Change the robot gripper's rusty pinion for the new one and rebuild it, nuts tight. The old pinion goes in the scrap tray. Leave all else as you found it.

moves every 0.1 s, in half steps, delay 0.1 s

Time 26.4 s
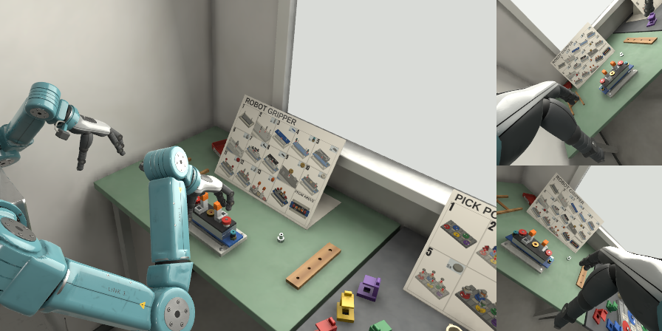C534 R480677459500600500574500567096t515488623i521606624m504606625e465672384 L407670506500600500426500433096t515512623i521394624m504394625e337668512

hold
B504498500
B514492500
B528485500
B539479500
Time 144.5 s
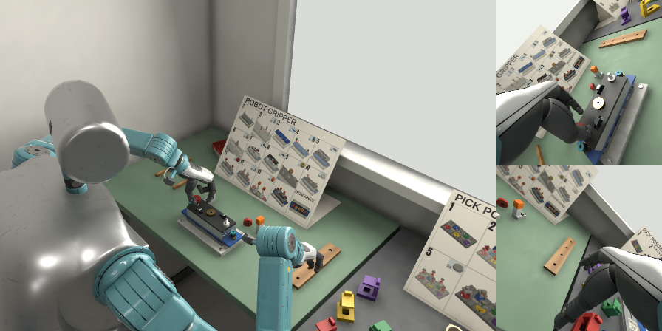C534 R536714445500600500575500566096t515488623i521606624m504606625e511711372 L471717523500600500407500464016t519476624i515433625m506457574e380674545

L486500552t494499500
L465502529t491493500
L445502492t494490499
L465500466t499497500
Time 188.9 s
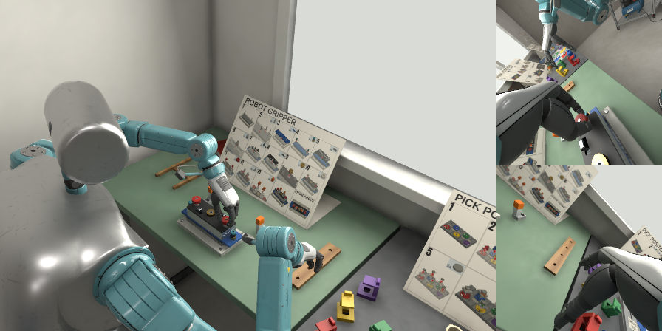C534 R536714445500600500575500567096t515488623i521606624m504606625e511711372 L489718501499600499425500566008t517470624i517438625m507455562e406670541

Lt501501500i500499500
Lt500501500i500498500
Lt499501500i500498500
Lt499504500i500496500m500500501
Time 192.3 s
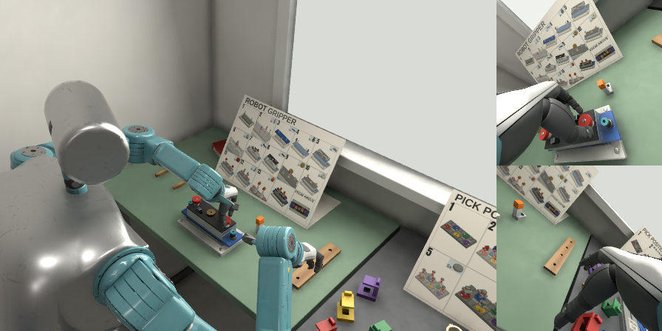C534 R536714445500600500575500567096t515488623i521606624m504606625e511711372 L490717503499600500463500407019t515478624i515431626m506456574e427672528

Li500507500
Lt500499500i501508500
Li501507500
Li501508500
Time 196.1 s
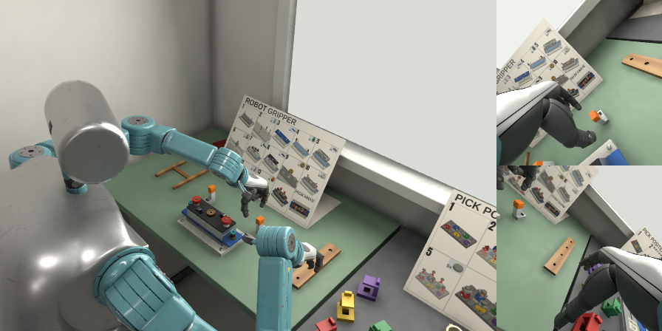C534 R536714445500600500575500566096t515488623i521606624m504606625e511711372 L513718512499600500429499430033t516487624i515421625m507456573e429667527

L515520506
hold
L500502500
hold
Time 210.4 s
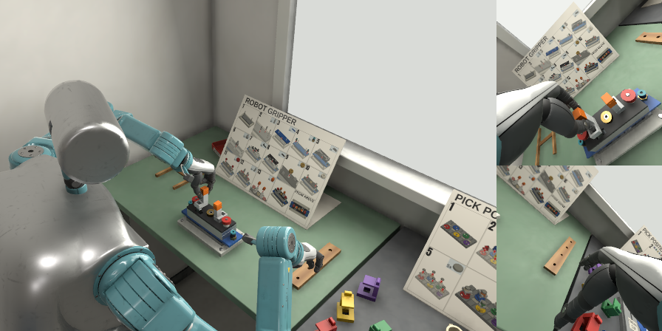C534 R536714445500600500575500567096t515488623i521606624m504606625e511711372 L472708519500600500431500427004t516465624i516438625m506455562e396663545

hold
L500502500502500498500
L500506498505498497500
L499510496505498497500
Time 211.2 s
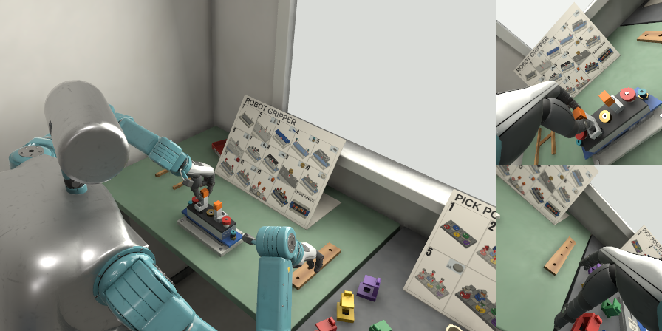C534 R536714445500600500575500567096t515488623i521606624m504606625e511711372 L472710518502600502432503427002t516464624i516439625m506455562e396664544

L500508498
L500508500
L502508500
L502506500
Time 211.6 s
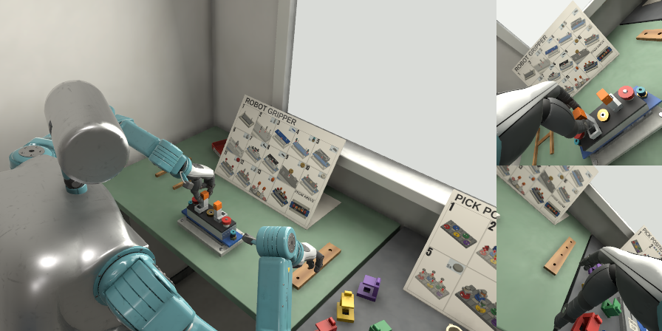C534 R536714445500600500575500567096t515488623i521606624m504606625e511711372 L472712518502600502432503427003t516465624i516438625m506455562e396665544

L500504498
hold
hold
Lt501485495
Lt500491497i501509497
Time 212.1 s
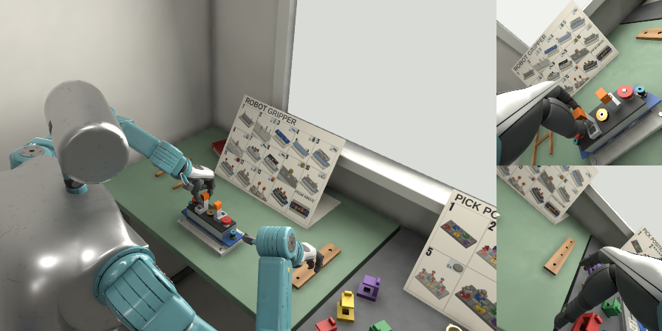C534 R536714445500600500575500567096t515488623i521606624m504606625e511711372 L472713518502600502432503427003t516465624i516438625m506455562e396666544

L500498500t500499500i500501500
L500496500t500501500i500499500
Lt500501500i500499500
L500496500t500502500i500498500
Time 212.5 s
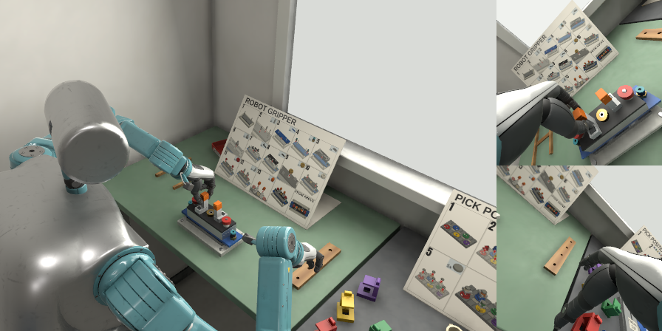C534 R536714445500600500575500567096t515488623i521606624m504606625e511711372 L472712518502600502432503427006t516467624i516436625m506455562e396666544

L500496500t500502500i500498500
L500490500t500510500i500492500m500501504
L498478500t500515500i500487500m500501506
L486462496t500518500i500483500m500500506
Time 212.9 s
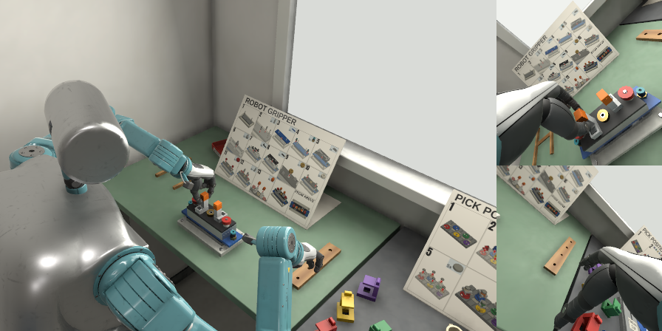C534 R536714445500600500575500567096t515488623i521606624m504606625e511711372 L472711518502600502432503427015t515473624i516430625m506456564e396664544

L469440493t500515500m500500506
L451428486498500502500t500509500m500500505e474458508
L442428481497502504500m500501505e471454508
L446440480497502504500
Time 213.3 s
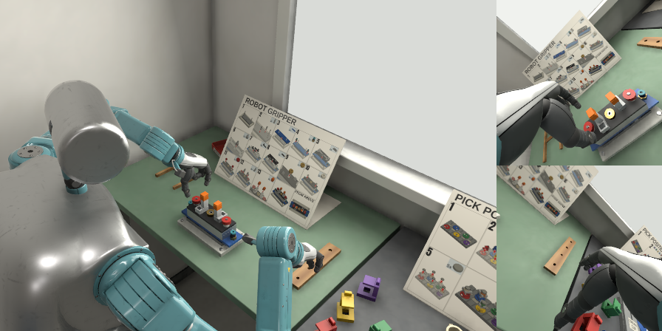C534 R536714445500600500575500567096t515488623i521606624m504606625e511711372 L465698516502600502432502427039t515490624i516416625m506456572e391657546

L458458485497502504500
L473478492
L488492496
hold
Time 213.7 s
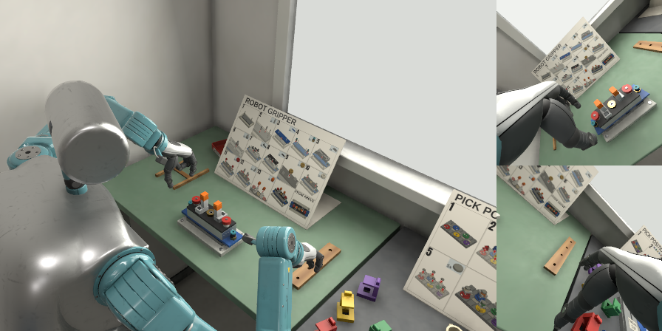C534 R536714445500600500575500567096t515488623i521606624m504606625e511711372 L457690513501600500431501428039t515491624i516416625m506457574e388654546

hold
hold
B497500500
B488499500
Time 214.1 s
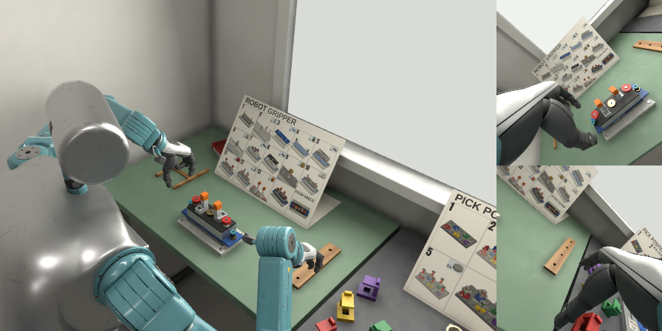C534 R536714445500600500575500567096t515488623i521606624m504606625e511711372 L457690513500600500431500428039t515491624i516416625m506457574e388653546

B479498500
B480498500
B490499500
hold
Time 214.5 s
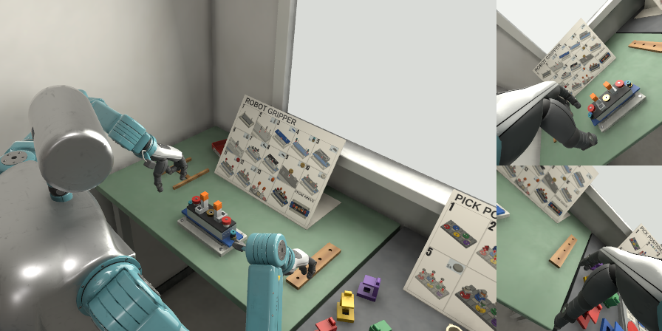C534 R530714439500600500575500567096t515488623i521606624m504606625e505711366 L451690507501600501431501428039t515491624i516416625m506457574e383653541

hold
hold
hold
hold
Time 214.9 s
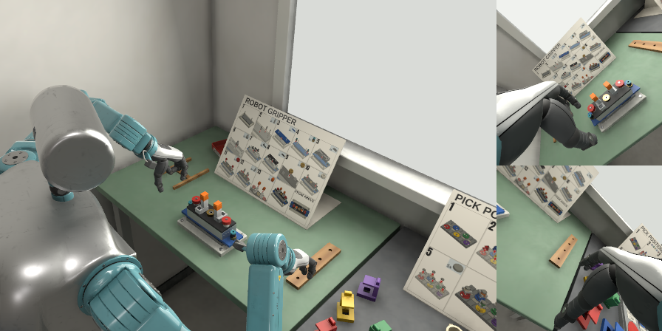C534 R531714439500600500575500567096t515488623i521606624m504606625e506711367 L452690508500600500431500428039t515491624i516416625m506457574e383653541

hold
hold
hold
hold
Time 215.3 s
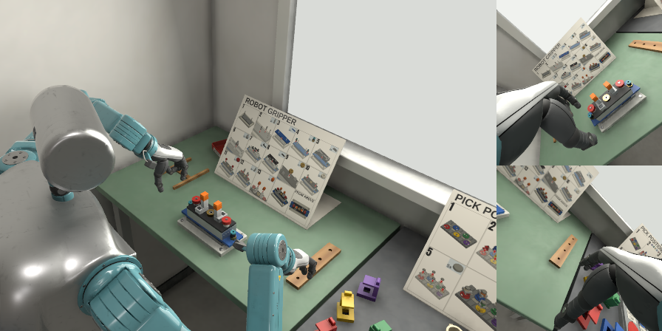C534 R531714440500600500575500567096t515488623i521606624m504606625e506711367 L452690508500600500431500428039t515491624i516416625m506457574e383653541

hold
hold
hold
hold
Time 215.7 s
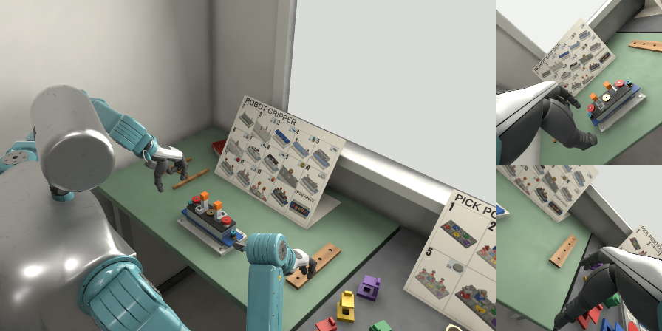C534 R531714440500600500575500567096t515488623i521606624m504606625e506711367 L452690508500600500431500428039t515491624i516416625m506457574e383653541

done
